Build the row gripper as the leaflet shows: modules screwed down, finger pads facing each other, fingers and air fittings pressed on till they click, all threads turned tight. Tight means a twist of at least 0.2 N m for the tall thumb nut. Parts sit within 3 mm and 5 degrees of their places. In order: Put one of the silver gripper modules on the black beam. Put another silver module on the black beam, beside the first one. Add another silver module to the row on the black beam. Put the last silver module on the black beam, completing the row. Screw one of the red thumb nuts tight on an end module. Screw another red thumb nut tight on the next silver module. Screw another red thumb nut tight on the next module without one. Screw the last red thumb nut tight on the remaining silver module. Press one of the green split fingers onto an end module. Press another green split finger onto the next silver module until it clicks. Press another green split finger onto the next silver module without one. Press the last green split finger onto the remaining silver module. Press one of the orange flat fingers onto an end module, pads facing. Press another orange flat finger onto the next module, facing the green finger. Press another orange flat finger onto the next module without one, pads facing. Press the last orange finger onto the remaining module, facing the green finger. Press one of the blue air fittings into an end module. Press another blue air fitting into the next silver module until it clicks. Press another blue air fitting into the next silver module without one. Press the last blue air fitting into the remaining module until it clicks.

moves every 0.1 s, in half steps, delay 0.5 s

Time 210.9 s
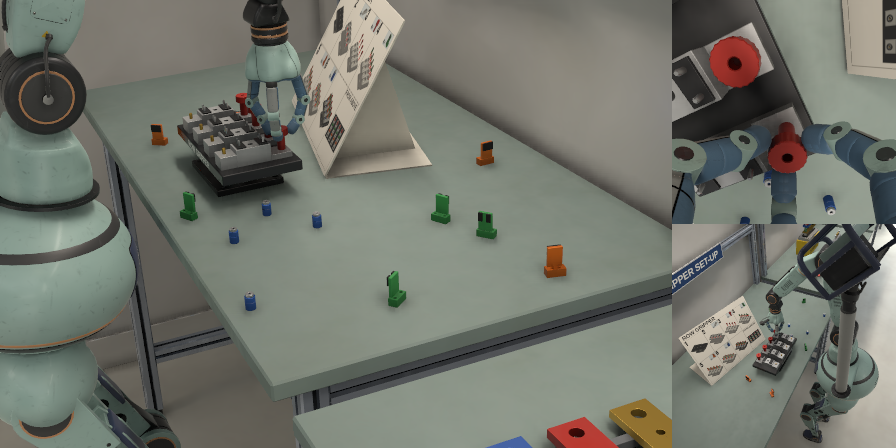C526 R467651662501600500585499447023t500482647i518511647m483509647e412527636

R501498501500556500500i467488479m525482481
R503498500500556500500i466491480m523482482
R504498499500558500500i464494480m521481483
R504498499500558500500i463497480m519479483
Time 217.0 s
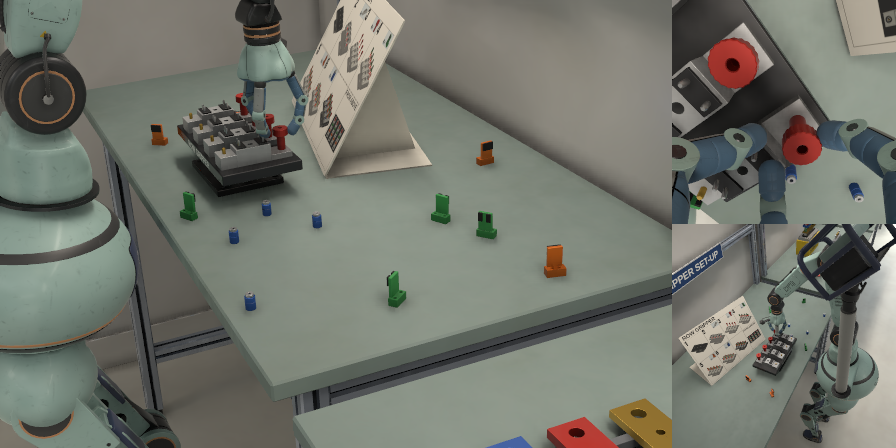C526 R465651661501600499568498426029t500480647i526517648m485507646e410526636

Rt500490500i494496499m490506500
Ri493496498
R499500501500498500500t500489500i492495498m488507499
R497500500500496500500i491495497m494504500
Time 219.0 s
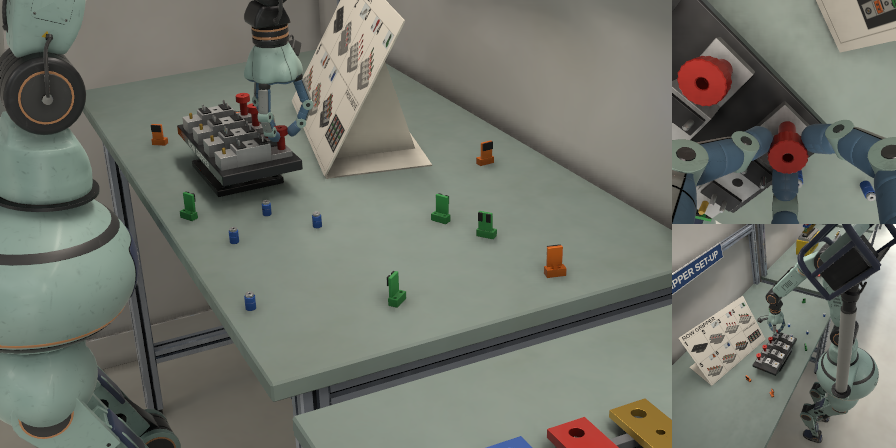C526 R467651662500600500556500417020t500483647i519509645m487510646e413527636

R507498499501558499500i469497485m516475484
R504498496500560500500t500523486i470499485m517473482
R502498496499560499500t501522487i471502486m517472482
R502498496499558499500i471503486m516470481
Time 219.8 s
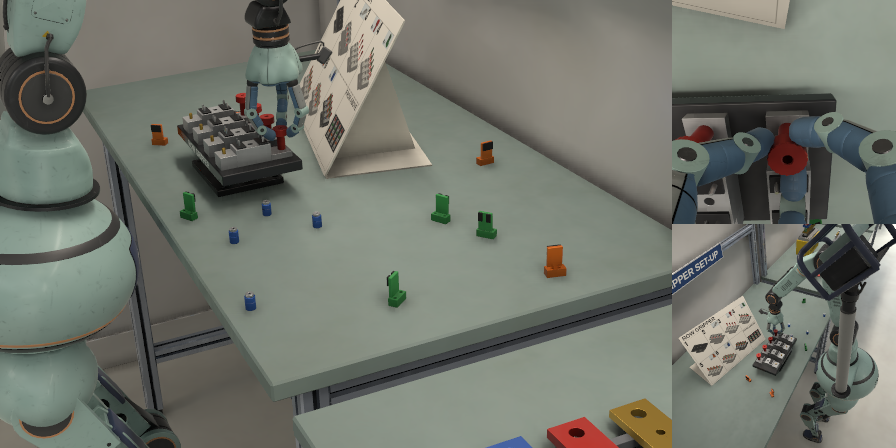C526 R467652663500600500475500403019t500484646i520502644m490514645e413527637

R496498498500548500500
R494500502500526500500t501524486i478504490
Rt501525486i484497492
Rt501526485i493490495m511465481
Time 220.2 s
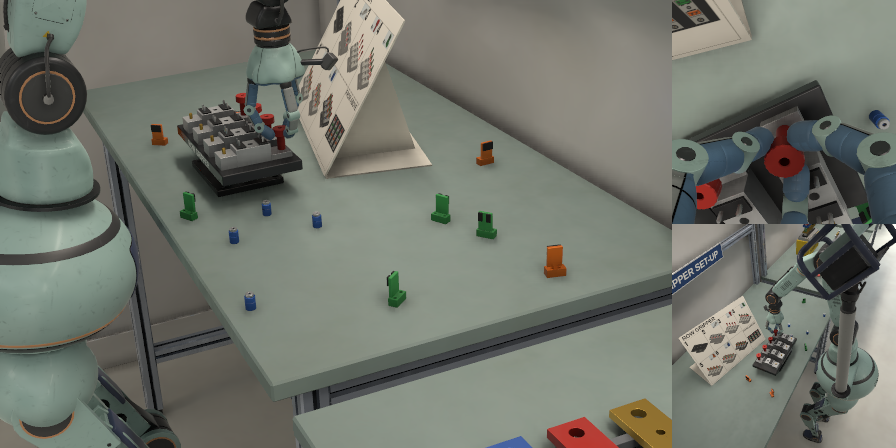C526 R468651662500600500438500422019t500483646i517501643m491517645e413527636

Rt501527485i496488496m512467481
R501498501t500516493i498495499m509481491
R501498501499500501500t500502499i501500500m502499499
R501496501499498501500t500499500i502502500m499502500
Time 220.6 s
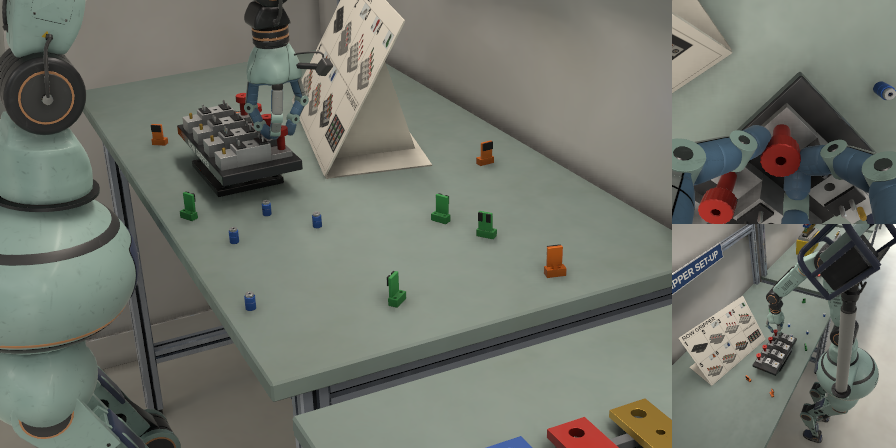C526 R468651662501600501422501437019t500481647i504517641m491513645e412527636

R501496501t500497499i504502500m498503499
R501496501500484500500t500496499i504502500m497502499
R501498501500456500500
R500500500500426500500t500498500i502501500
R500500500500400500500i505497503m495499501
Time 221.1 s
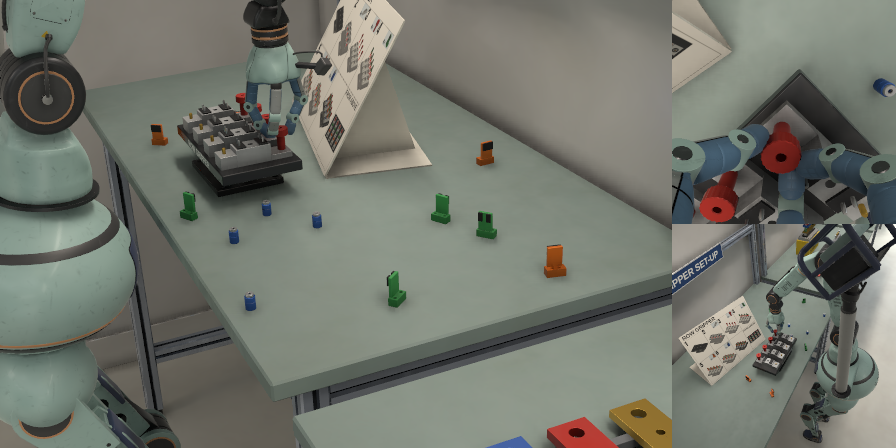C526 R467651662500600500422500437021t500480647i503517641m490513645e412527636

R500500500499386499500i509495504m494498501
R501500501499382499500i510496505m494497502
R501500501500382500500i508498503m496498501
R501500501499382501500i505498502
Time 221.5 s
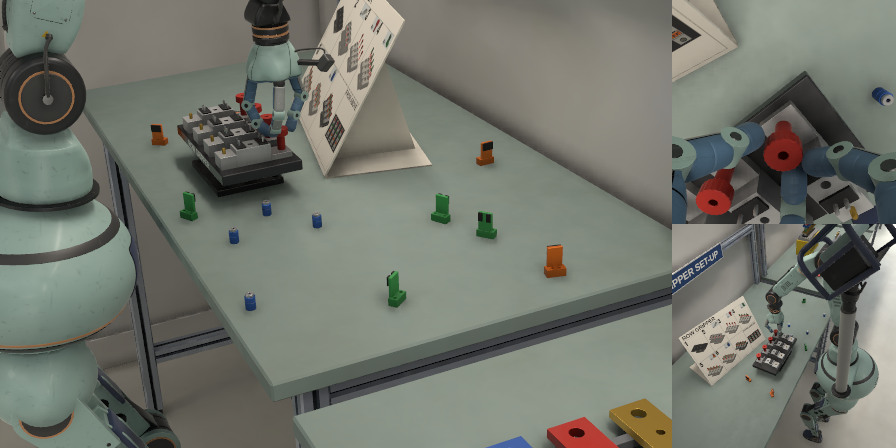C526 R468651662500600500439500421028t500476647i507519641m487516645e412527636

R501500499499390501500t500505500i500494501m503497500
R500502500500408500500i499495501
R500502500500436500500t500505500i497496500
R500502500500470500500t500505500i496497500m503497500
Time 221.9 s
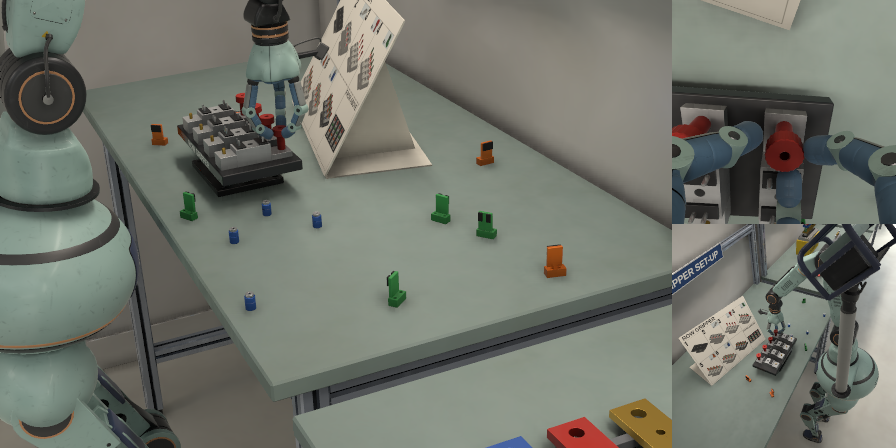C526 R468651662501600500519500402030t500475647i516515645m481513646e412527636

R500502500500504500500t500505500i495497500m499500500
R500502500500534500500t500504498i495497498m505497498
R500502500500550500500t500512493i484491490m516491491
R500502500500556500500t500520488i474486482m526484483
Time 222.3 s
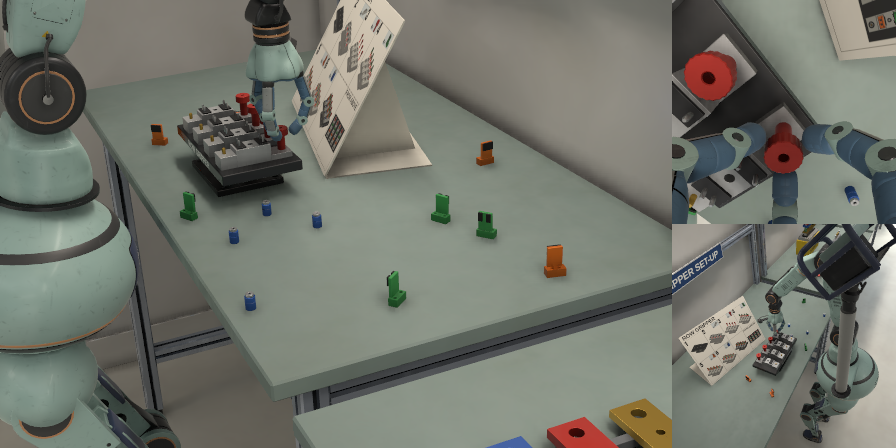C526 R468651662501600500581499441025t500479647i518510647m482511646e412527636

R500500500500558500500t500517491i477489485m522485486
R500500500500558500500t500515493i478493488m518486489
R500500500500556500500m516485489
R501498501500556500500t500517491i474495485m517481487
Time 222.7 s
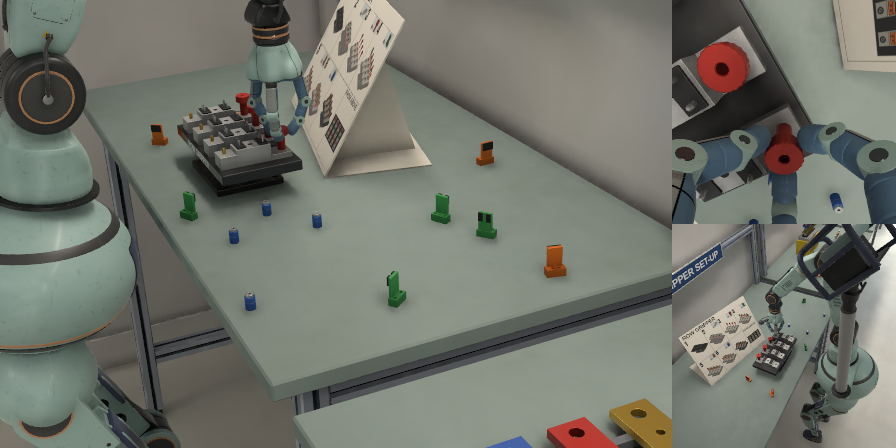C526 R468651662501600500575499434022t500481647i516509647m483511646e413527637

R503498500500558500500t500519490i470495483m517478485
R500500500500558500500t500521488i469495481m519474482
R497498500500556500500i470498483m519472481
R496498498500556500500i470501483m517470481
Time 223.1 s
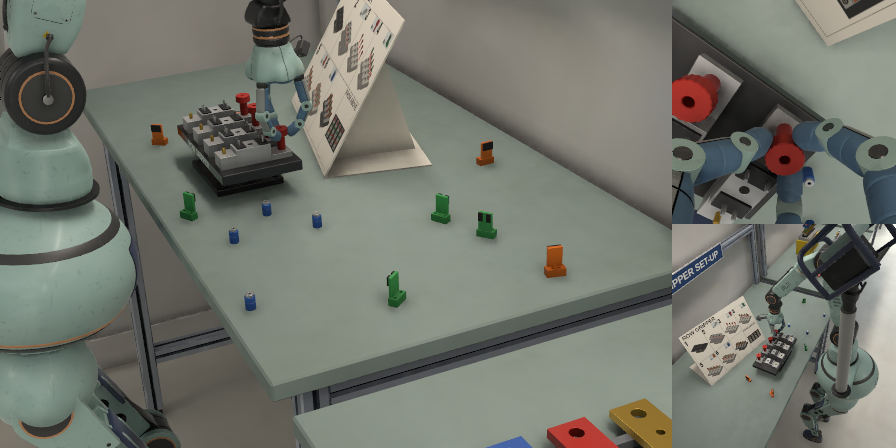C526 R468651662500600499541499409020t500483646i517504646m488513645e413527637

R496498498500556500500i470503484m515467481
R494498500500558500500t501520489i472506486m514465482
R492496499500558500500t501519489i473509487m512463481
R492496499500558500500t501520489i473512488m511461481
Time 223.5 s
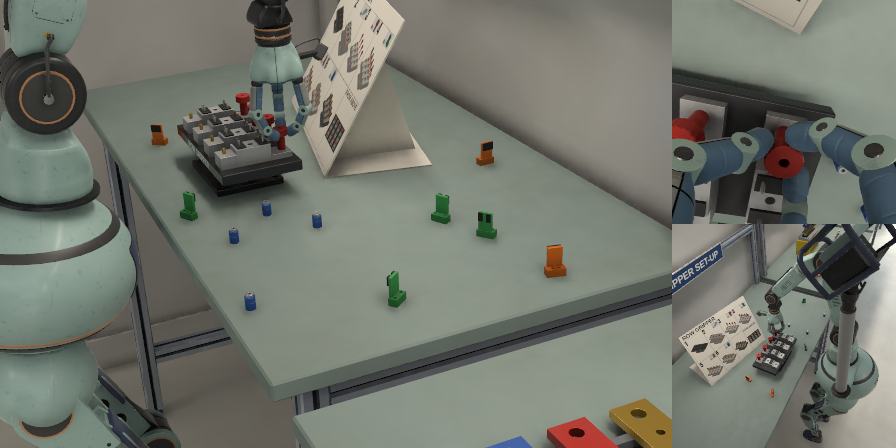C526 R468651663500600499500499400018t500484645i515500644m490517645e413527637

R492496499500558500500t500519489i477498485m516474484
R490496501500558500500t500519489i477498485m516473484
R489494502500548500500
R491494502499524501500
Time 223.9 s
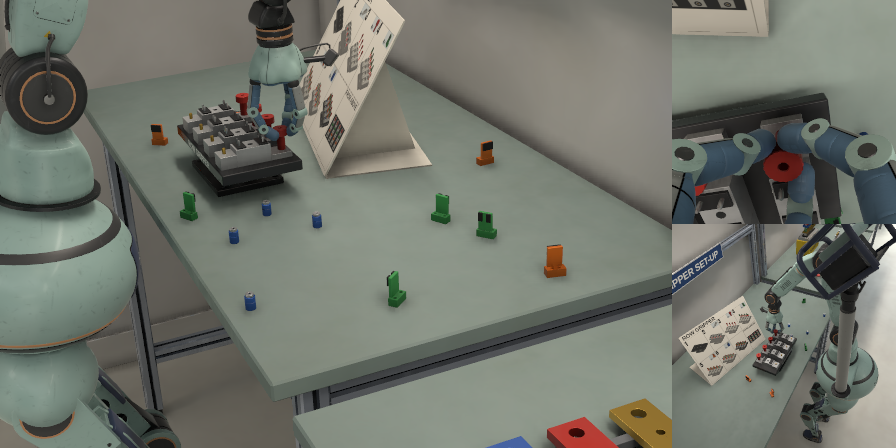C526 R469652662500600500459500409016t500485645i512496642m494519644e414527637

hold
Rt500520489i478501488m505475490
hold
R497500500500500500500
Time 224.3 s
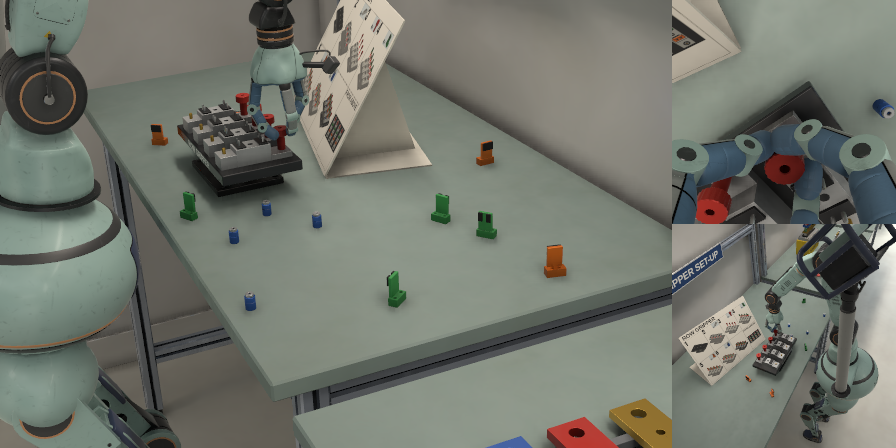C526 R469652662500600500426500433015t500486644i510492640m503520640e414527637

Ri477501487m505475490
R496498501
hold
R500500500500500500500
hold
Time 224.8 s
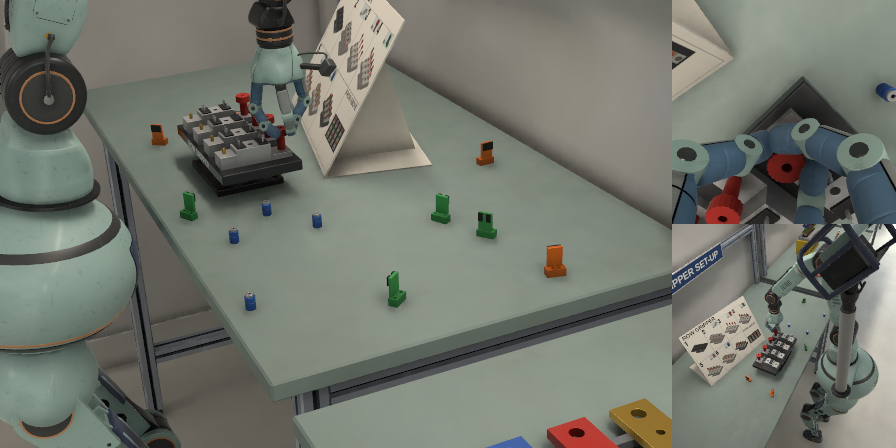C526 R469652662500600500422500438015t500486644i510491641m507519638e414527637

Rt500520489
R499500501i478501487
R500500500500500500500i479501487
Rt500519489
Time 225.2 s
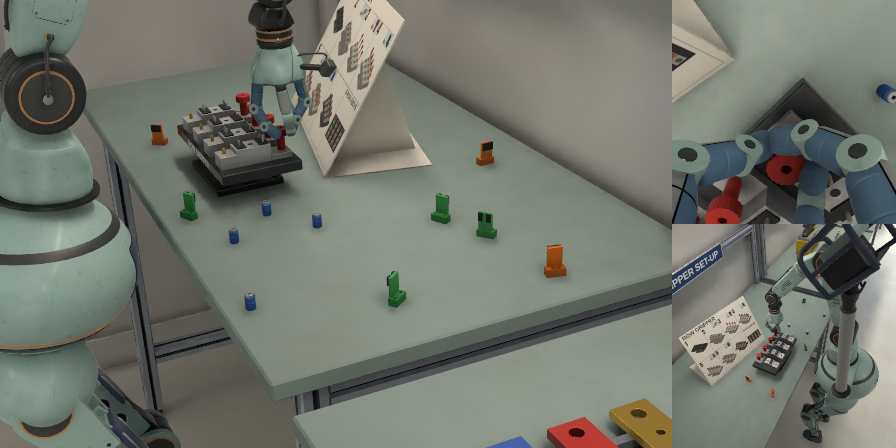C526 R469652662501600501421501438014t500487644i509492640m507518638e414527637

Ri479502487
Rm505475491
Rt500518489i481500487m506477491
Rt500512492i486503491m502479494
Rt500498498i500511500m488487503
